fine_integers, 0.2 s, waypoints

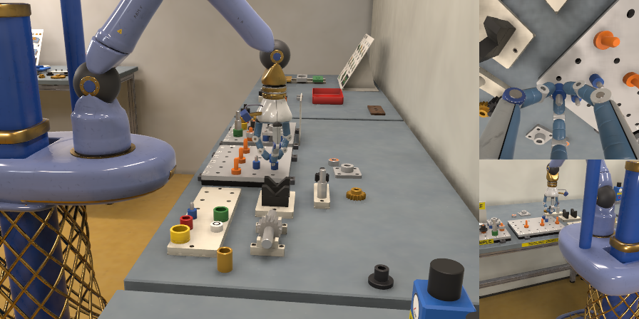R 484 66 65, -1 0 -100, -26 97 1, 14, tips 0 -15 146, 13 7 147, -14 8 146. Base. Camera 578 -1182 446, -14 94 -30, 99 14 -1
48382,6566,6542,4095,-31096,-73,1429,0,-1456,14613,1282,734,14662,-1397,800,14622,0,0,0

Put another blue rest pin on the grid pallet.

48535,6578,5418,4120,-31134,-89,0,0,-448,14120,-211,-71,13854,9,-2,13820,4,9,0
